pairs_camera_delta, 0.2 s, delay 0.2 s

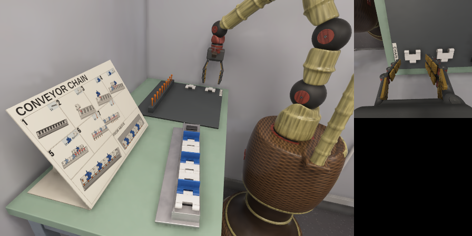R 203 -223 1215, -6 86 50, -97 -17 17, 76. Camera 485, 6 -86 -51

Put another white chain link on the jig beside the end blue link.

position x=+0 y=+1 z=-2
